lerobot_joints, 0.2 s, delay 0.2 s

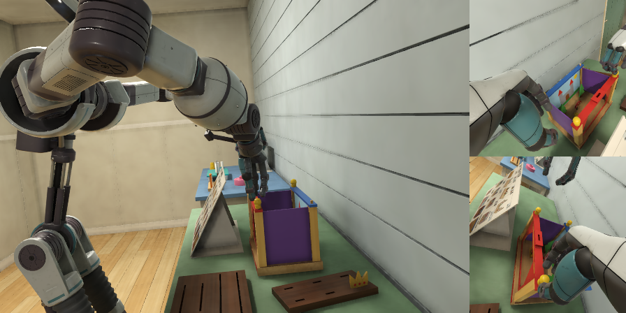R joints 116 56 -121 120 89 -32 -4, 567 -128 1018, 0 0 -100, 42 91 0, 29, tips 22 34 153, 30 83 154, 5 83 155. L joints 125 70 -121 122 -91 37 -150, 584 215 1103, -13 -26 -96, -89 45 0, 38, tips 21 -29 153, 30 -87 154, 6 -87 155. Torso joints 541. Base. Camera 474 -1225 1252, 4 99 -11, 100 -5 -9
{"right_j1.pos": 116.0, "right_j2.pos": 56.1, "right_j3.pos": -120.8, "right_j4.pos": 120.0, "right_j5.pos": 88.7, "right_j6.pos": -32.2, "right_j7.pos": -4.1, "right_grip.pos": 24, "right_thumb_x.pos": 21.6, "right_thumb_y.pos": 33.5, "right_thumb_z.pos": 153.4, "right_index_x.pos": 30.2, "right_index_y.pos": 82.7, "right_index_z.pos": 154.3, "right_middle_x.pos": 5.4, "right_middle_y.pos": 82.7, "right_middle_z.pos": 154.8, "left_j1.pos": 124.9, "left_j2.pos": 69.7, "left_j3.pos": -121.4, "left_j4.pos": 121.8, "left_j5.pos": -91.4, "left_j6.pos": 36.6, "left_j7.pos": -149.9, "left_grip.pos": 32, "left_thumb_x.pos": 21.3, "left_thumb_y.pos": -28.7, "left_thumb_z.pos": 153.1, "left_index_x.pos": 30.2, "left_index_y.pos": -87.0, "left_index_z.pos": 154.2, "left_middle_x.pos": 5.6, "left_middle_y.pos": -86.9, "left_middle_z.pos": 154.5, "t1.pos": 540.9, "forward.pos": 0.0, "left.pos": 0.0, "turn_left.pos": 0.0}

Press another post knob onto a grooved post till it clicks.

{"right_j1.pos": 116.0, "right_j2.pos": 56.1, "right_j3.pos": -120.8, "right_j4.pos": 120.0, "right_j5.pos": 88.7, "right_j6.pos": -32.2, "right_j7.pos": -4.1, "right_grip.pos": 15, "right_thumb_x.pos": 21.6, "right_thumb_y.pos": 38.5, "right_thumb_z.pos": 153.4, "right_index_x.pos": 30.2, "right_index_y.pos": 78.7, "right_index_z.pos": 154.3, "right_middle_x.pos": 5.4, "right_middle_y.pos": 76.7, "right_middle_z.pos": 154.8, "left_j1.pos": 124.9, "left_j2.pos": 69.7, "left_j3.pos": -121.4, "left_j4.pos": 121.8, "left_j5.pos": -91.5, "left_j6.pos": 36.6, "left_j7.pos": -149.8, "left_grip.pos": 32, "left_thumb_x.pos": 21.4, "left_thumb_y.pos": -28.8, "left_thumb_z.pos": 153.1, "left_index_x.pos": 30.1, "left_index_y.pos": -87.2, "left_index_z.pos": 154.1, "left_middle_x.pos": 5.6, "left_middle_y.pos": -86.6, "left_middle_z.pos": 154.5, "t1.pos": 540.8, "forward.pos": 0.1, "left.pos": 0.0, "turn_left.pos": 0.0}
